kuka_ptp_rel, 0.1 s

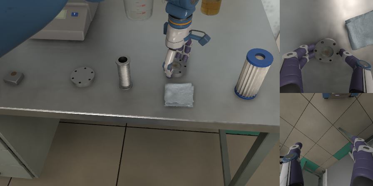R joints 117 0 66 0 -50 -90, 659 -225 92, 0 0 -100, 0 100 0, 126, tips 0 -75 146, 12 74 147, -12 74 147. L joints 101 13 47 -3 -53 8, 673 352 17, 0 -1 -100, -94 -34 1, 61, tips 0 41 145, 12 -36 146, -12 -37 146. Torso joints 783. Camera 252 -32 565, 38 52 -77, 78 -63 -4

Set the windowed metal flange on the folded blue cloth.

R: PTP_REL {A1 0.12, A2 0.04, A3 0.24, A4 0.00, A5 0.14, A6 -0.03}
L: PTP_REL {A1 2.57, A2 0.16, A3 2.52, A4 -0.77, A5 -0.11, A6 0.43}
L: GRIP(46.5)
